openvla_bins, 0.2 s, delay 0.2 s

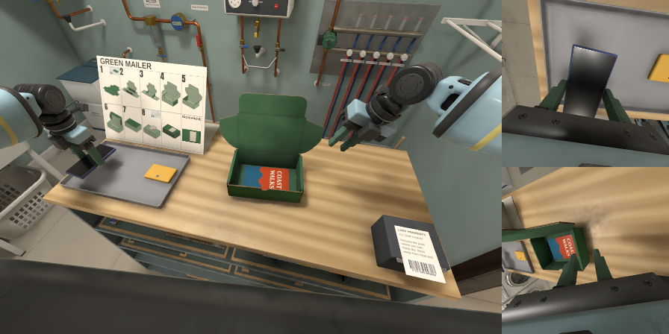R 239 -63 559, -35 46 82, 92 33 21, 29. L -512 -29 657, 0 66 75, 94 26 -23, 68. Base. Head 6 49. Camera 1414, 0 -66 -75

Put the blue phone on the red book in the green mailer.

128 128 128 128 128 128 66 173 124 120 128 160 164 134 128 128 128 128 128
